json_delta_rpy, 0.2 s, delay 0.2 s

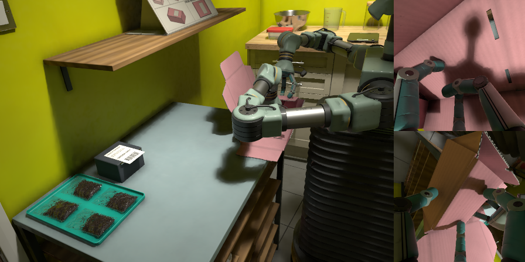R 398 -86 887, -3 56 -83, -5 83 56, 87, tips 0 -50 147, 44 29 146, -43 29 146. L 396 56 813, 3 -25 -97, -6 97 -25, 49, tips 0 -22 116, 31 -20 145, -34 -21 147. Base. Camera 87 1147 1413, 45 -75 -48, -88 -47 -8

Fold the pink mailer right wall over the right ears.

{"right": {"position": {"x": 0.2, "y": -0.2, "z": -0.9}, "rotation": {"roll": -0.5, "pitch": 0.2, "yaw": -0.4}, "grip": 0.51, "index": {"index_x": -1.3, "index_y": -2.7, "index_z": 0.2}, "middle": {"middle_x": 0.9, "middle_y": -2.6, "middle_z": 0.0}}}
